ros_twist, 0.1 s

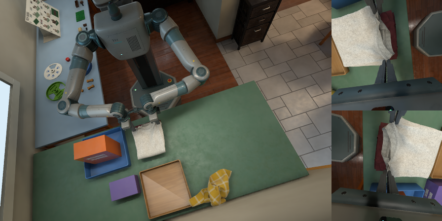R 606 -115 102, 14 0 -99, 99 2 14, 4. L 601 57 103, 13 1 -99, -99 -2 -13, 4. Base. Camera 1035 206 1244, -40 -6 -91, 21 97 -16

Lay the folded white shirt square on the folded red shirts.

right_twist: {linear: {x: 0.024, y: -0.003, z: 0.057}, angular: {x: 0.00, y: 0.10, z: -0.01}}
right_gripper: {position: 0.000}
left_twist: {linear: {x: 0.031, y: -0.004, z: 0.053}, angular: {x: -0.01, y: 0.06, z: 0.00}}
left_gripper: {position: 0.000}
cmd_vel: {linear: {x: 0.000, y: 0.000}, angular: {z: 0.00}}
